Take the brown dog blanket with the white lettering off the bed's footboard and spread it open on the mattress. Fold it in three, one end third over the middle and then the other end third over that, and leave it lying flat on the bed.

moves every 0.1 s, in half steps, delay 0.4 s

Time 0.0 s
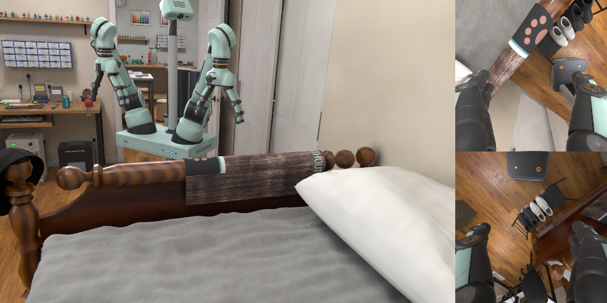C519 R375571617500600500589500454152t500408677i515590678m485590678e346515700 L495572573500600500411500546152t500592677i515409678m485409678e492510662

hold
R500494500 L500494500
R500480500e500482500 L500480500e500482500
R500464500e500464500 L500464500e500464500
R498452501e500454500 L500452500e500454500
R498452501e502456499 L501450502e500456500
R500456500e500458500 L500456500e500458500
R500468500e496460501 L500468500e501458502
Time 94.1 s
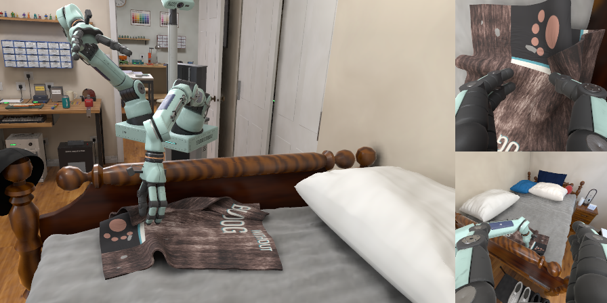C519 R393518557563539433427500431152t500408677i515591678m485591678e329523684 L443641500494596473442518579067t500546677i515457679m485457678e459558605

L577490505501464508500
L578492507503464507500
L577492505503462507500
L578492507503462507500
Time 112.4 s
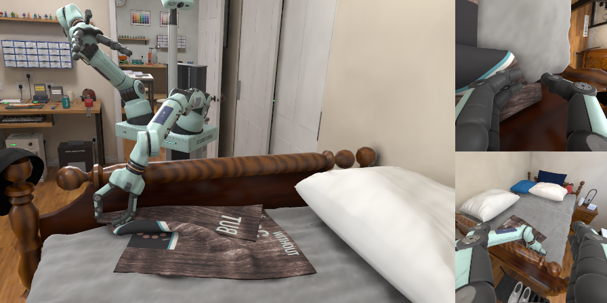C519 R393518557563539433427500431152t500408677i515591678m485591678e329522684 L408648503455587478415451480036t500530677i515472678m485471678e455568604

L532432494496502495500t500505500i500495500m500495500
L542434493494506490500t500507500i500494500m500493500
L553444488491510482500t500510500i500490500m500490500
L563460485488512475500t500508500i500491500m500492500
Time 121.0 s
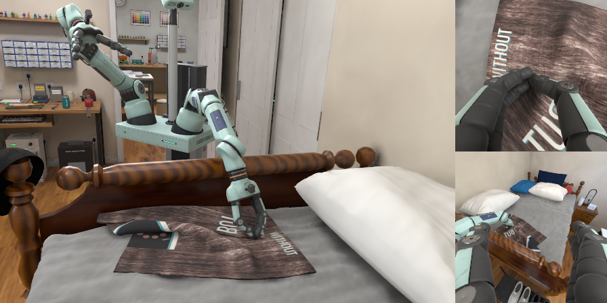C519 R393518557563539433427500431152t500408677i515591678m485591678e328523683 L529652497531588463414510450000t500507678i515494679m485484679e484567605

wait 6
L497500499
hold
hold
L500500500
hold
hold
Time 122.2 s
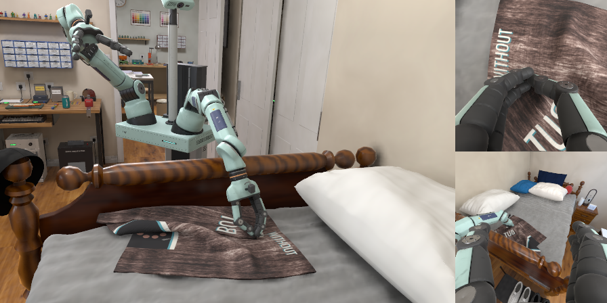C519 R393518557563539433427500431152t500408677i515591678m485591678e328523683 L530652497531588463414510450000t500504676i515496677m485488679e484567605

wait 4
L501492504500500504500
L504482509500500506500
L509466518500502511500
L511456524501502515500
L514450527499502515500m500524488
L512454525499502515500
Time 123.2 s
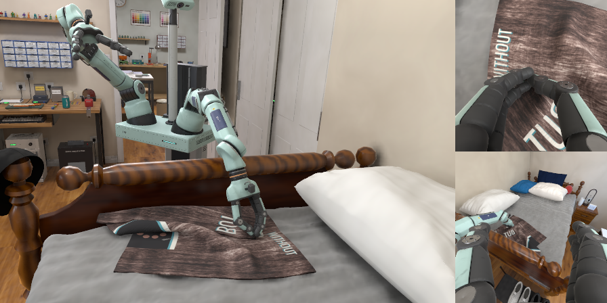C519 R393518556563539433427500431152t500408677i515591678m485591678e328523683 L529651497530588463414508451000t500504676i515496677m485488679e484566605

L508462521501502513500
R498500501 L506476515501502508500
L502490506
L503496501501500502500
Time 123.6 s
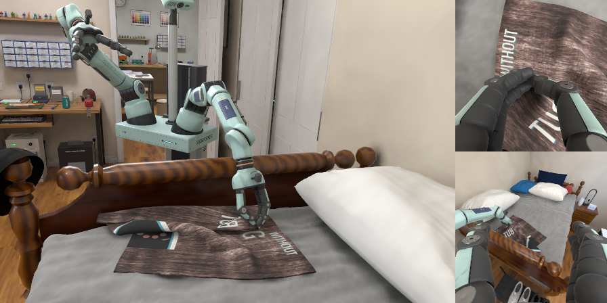C519 R394518557563539433427500431152t500408677i515591678m485591678e328523683 L531643502522590462413501452000t500504676i515496677m485488679e489556609

L500500500
hold
L501498502
L504496509503502501500
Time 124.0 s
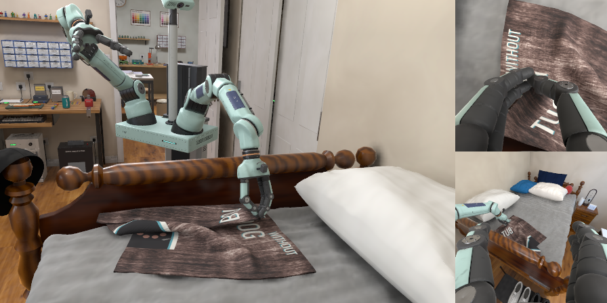C519 R393518557563539433427500431152t500408677i515591678m485591678e328523683 L533637505515591462412495453000t500504676i515496677m485488679e493550612

L507492519507502502500
L514484537511504502500
L518478553517508504500
L523472566519510506500
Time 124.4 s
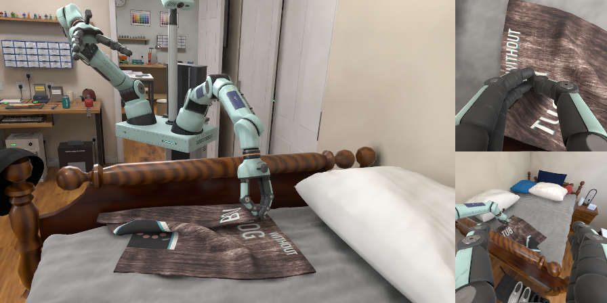C519 R393518557563539433427500431152t500408677i515591678m485591678e328523683 L533637505515591462412495453000t500504676i515496677m485488679e494551612

L525472572522510507500
L529474575522508507500
L527482575522508507500
L523494572517506504500
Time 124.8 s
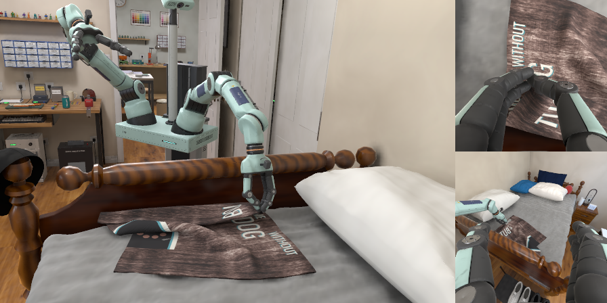C519 R393518556563539433427500431152t500408677i515591678m485591678e328523683 L535634512512594469411497455000t500504676i515496677m485488679e496547614

L519508568511504502500
L518522564509502501500
L513530557508502503500e519480521
L510532548510504505500e519496510
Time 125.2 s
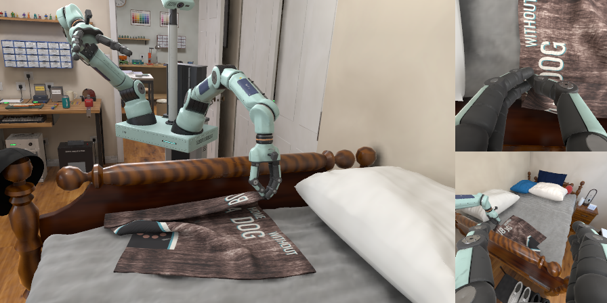C519 R393518557563539433427500431152t500408677i515591678m485591678e328523683 L541630528506598482408499461000t500504675i515496677m485488679e500541619

L509532540515504505500e516518496
L506536532522506507500
L504538526527508509500
L502536521527508509500
